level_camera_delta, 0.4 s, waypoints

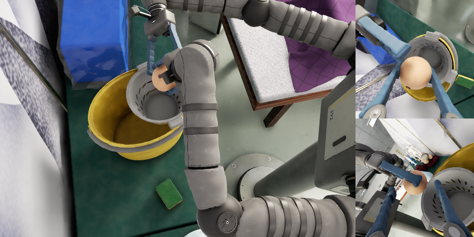R -26 733 495, 14 12 -98, -72 69 -2, 112. L -25 740 449, -31 88 37, 49 48 -73, 72. Camera 1127, 2 92 39, 100 -2 0

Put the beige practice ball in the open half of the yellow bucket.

R517480568502499504500 L446508472500482488482
